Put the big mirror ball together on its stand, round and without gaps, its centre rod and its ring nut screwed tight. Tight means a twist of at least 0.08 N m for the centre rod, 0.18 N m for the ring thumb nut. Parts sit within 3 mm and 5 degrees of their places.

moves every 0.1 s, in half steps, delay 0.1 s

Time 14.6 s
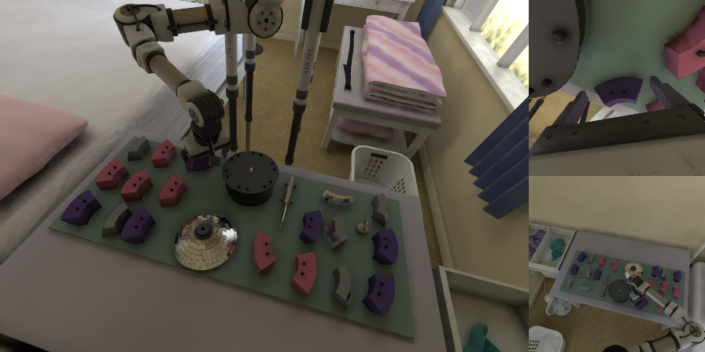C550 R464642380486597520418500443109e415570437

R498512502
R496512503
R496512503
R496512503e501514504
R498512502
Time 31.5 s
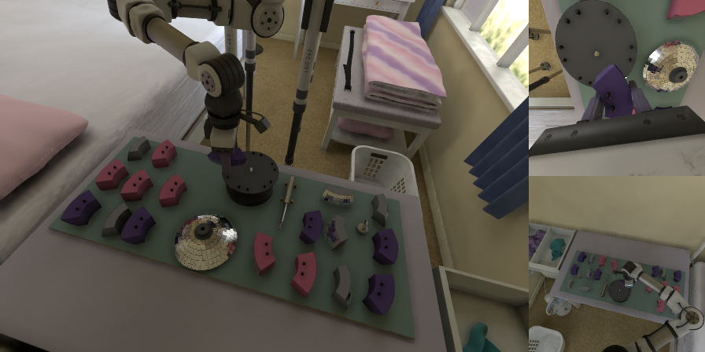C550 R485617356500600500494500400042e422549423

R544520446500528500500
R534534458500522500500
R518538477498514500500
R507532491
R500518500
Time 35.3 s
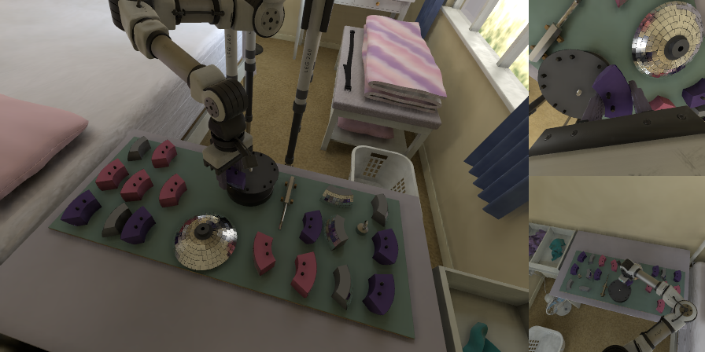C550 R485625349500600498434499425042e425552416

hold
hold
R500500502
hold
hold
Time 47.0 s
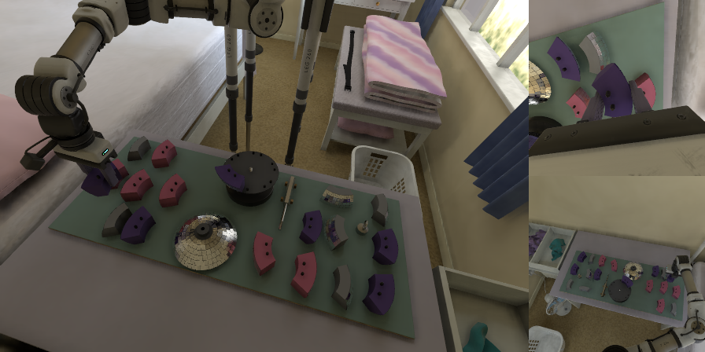C550 R411624346499600500403499526042e417553434

R592472539
R596472539
R596472539
R592474539
R589474538
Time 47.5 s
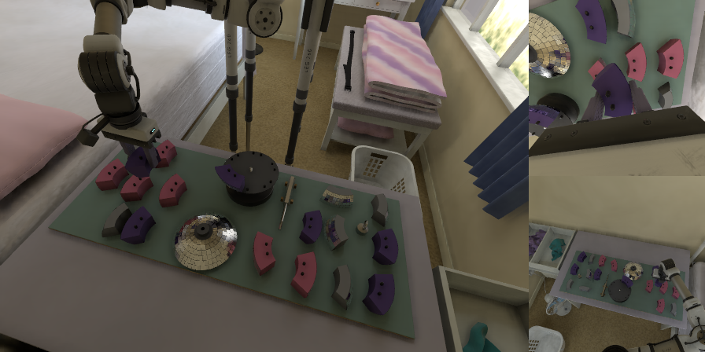C550 R434617356499600500403499526042e415546442

R591474537
R593476537
R591480537500498500500
R592488541
R590498542
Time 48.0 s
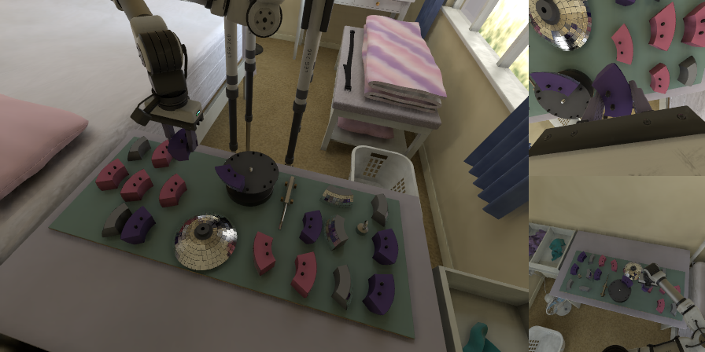C550 R457611365499600500403499525042e416539445

R584524531500500500500
R570550517
R546556507
R524546500
R514530498
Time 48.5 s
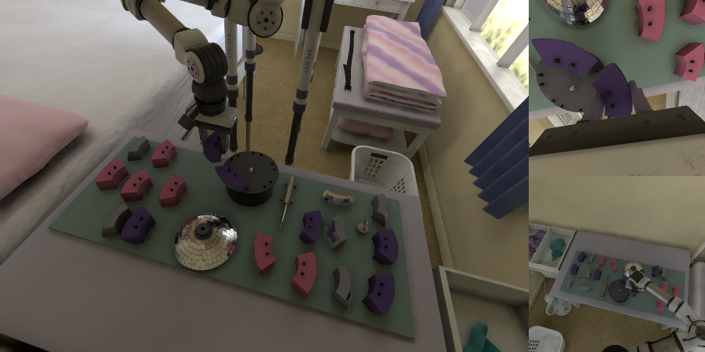C550 R474619371498600500403499525042e418539439

R513522496500500500500
R515516495
R517512495
R514508498
R510506498
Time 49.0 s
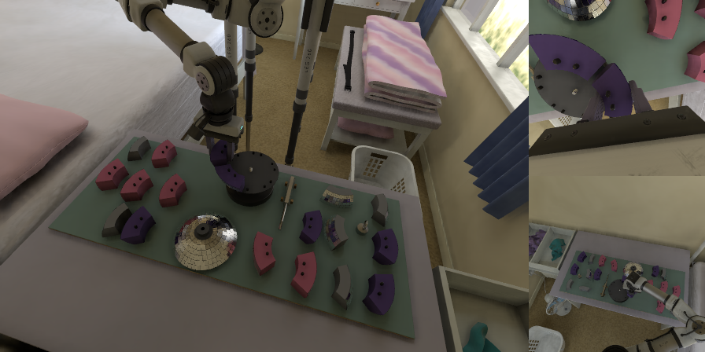C550 R478624370498600500403499525042e419542434

R506504499
hold
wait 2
R500500498
R502500498502500498500
R504502497501500496500
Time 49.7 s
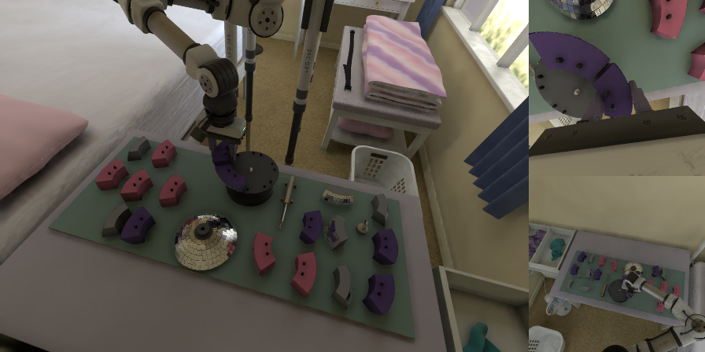C550 R479625369498600500403499525042e419543432

hold
R502502498
R500502500
R500504500
R500504500
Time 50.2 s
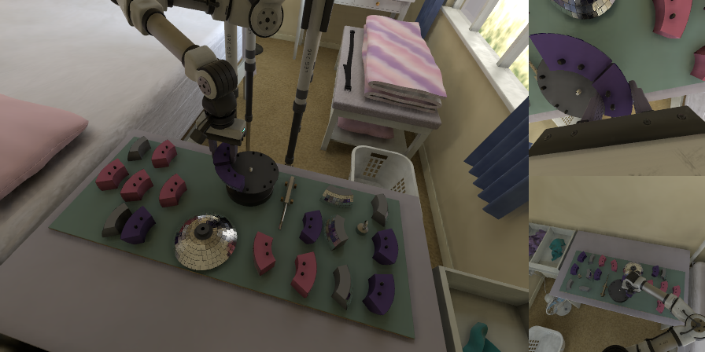C550 R479626369500600500403500525042e419544432

R500506498
R500506500
R500508500
R500508500
R500498500
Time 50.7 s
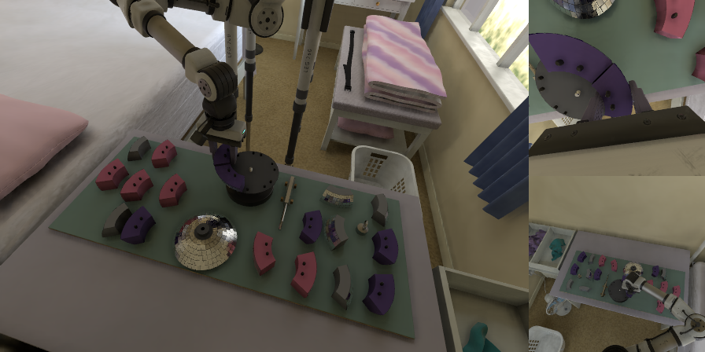C550 R479627369501600500403501525042e419544432

R498494500
hold
hold
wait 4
R500502502500502502500
hold
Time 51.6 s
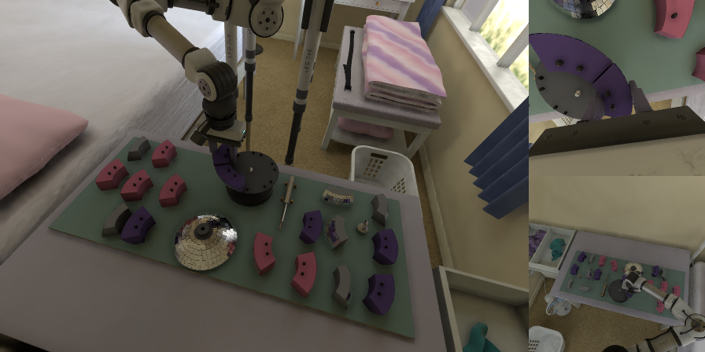C550 R479627369501600500403501525042e419544432

R500506500
hold
R500506498
R500504500
R500506500
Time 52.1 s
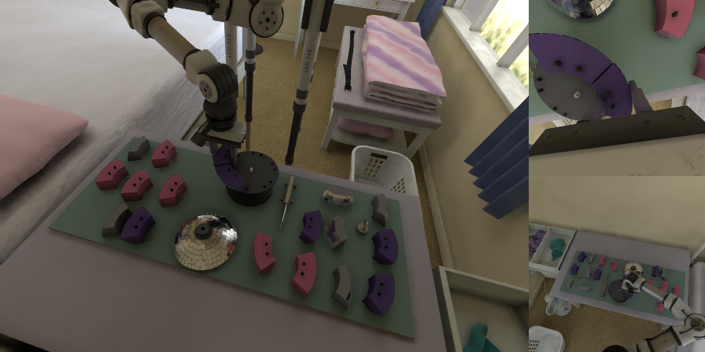C550 R479628369500600500404500526042e419544431

hold
R500504500
R500504500
R500506500
hold
R500500500
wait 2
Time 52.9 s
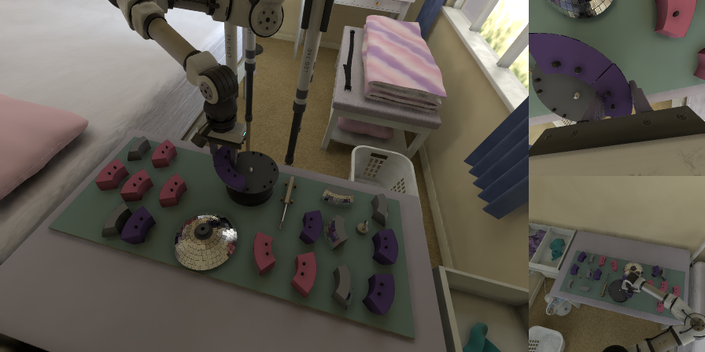C550 R479628369500600500404500526042e419545431

hold
hold
hold
R500500500500500500526
hold
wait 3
